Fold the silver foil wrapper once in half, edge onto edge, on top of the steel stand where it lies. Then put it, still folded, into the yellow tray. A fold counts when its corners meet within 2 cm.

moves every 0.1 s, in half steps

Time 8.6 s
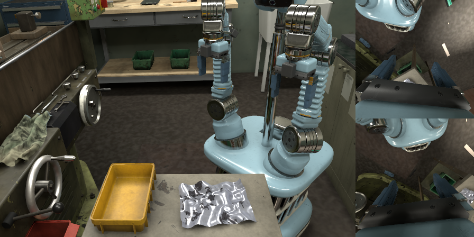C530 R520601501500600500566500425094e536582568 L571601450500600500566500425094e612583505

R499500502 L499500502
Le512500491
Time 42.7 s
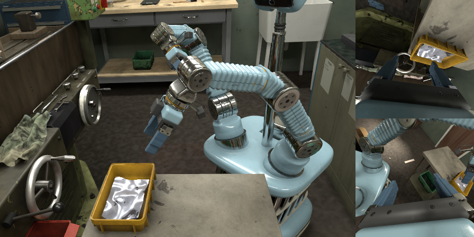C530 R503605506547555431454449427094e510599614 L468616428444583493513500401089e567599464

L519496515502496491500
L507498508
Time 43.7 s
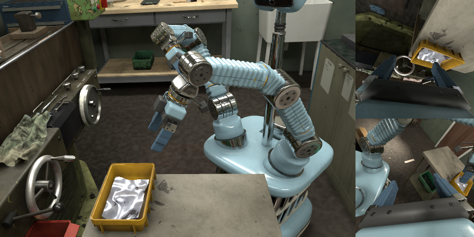C530 R503605506547555431453449427094e510599614 L470615430447585492515500401094e567598465

done
